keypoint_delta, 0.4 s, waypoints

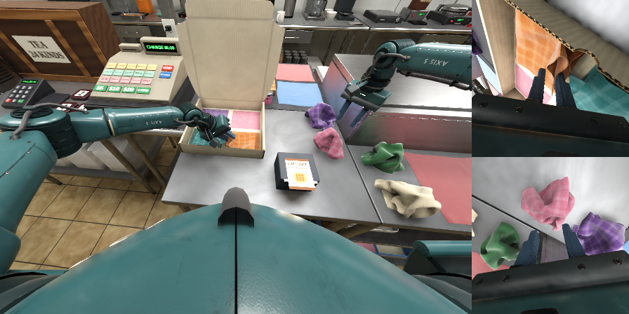R 401 364 455, 0 100 0, -63 0 77, 40. L -24 461 463, 55 77 31, -82 58 1, 18. Base. Head 0 52. Camera 497, 0 79 62, 100 0 0

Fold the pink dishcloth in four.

L480488499499501501499501501 B500500500 E499500
